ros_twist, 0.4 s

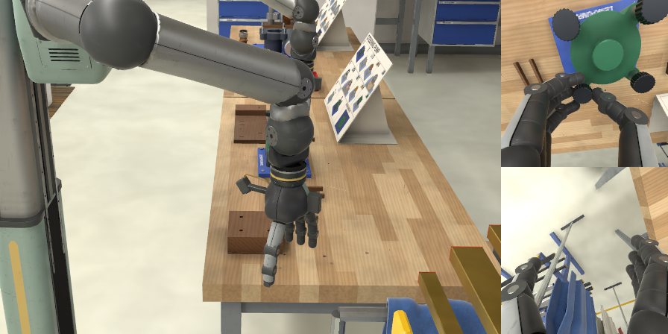R 477 -413 191, 1 2 -100, 43 90 3, 122, tips 0 -71 144, 23 69 147, 0 69 147, -23 69 147. L 550 369 150, 0 0 -100, 25 97 0, 22, tips 0 18 145, 23 -9 144, 0 -22 147, -23 -13 145. Base. Camera 415 -1407 806, 0 91 -41, 100 1 1

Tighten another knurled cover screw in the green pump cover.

right_twist: {linear: {x: 0.000, y: 0.000, z: 0.000}, angular: {x: 0.00, y: 0.00, z: 0.00}}
right_gripper: {position: 0.122}
right_thumb: {thumb_x: 0.000, thumb_y: 0.000, thumb_z: 0.000}
right_index: {index_x: 0.000, index_y: 0.000, index_z: 0.000}
right_middle: {middle_x: 0.000, middle_y: 0.000, middle_z: 0.000}
right_ring: {ring_x: 0.000, ring_y: 0.000, ring_z: 0.000}
left_twist: {linear: {x: 0.000, y: -0.001, z: 0.000}, angular: {x: 0.00, y: 0.01, z: -2.07}}
left_gripper: {position: 0.007}
left_thumb: {thumb_x: 0.000, thumb_y: 0.003, thumb_z: 0.000}
left_index: {index_x: 0.000, index_y: 0.000, index_z: 0.000}
left_middle: {middle_x: 0.000, middle_y: 0.000, middle_z: 0.000}
left_ring: {ring_x: 0.000, ring_y: -0.003, ring_z: -0.001}
cmd_vel: {linear: {x: 0.000, y: 0.000}, angular: {z: 0.000}}
